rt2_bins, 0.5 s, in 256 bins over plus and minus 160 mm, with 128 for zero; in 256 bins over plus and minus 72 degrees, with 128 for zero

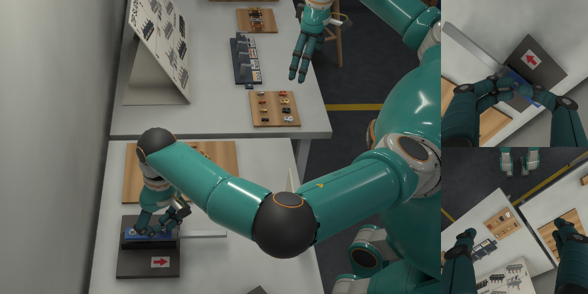R 368 -53 242, 0 0 -100, 0 100 0, 126, tips 0 -75 146, 12 74 147, -12 74 147. L 482 428 67, 0 0 -100, 36 93 0, 4, tips 0 13 130, 12 -9 131, -12 -8 131. Camera 79 996 971, 32 -65 -69, -88 -47 3

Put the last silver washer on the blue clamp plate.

0 128 128 128 128 128 128 0 128 128 128 128 128 128 128 128 128 128 128 125 128 128 128 255 128 128 128 128 128 128 128 128 128
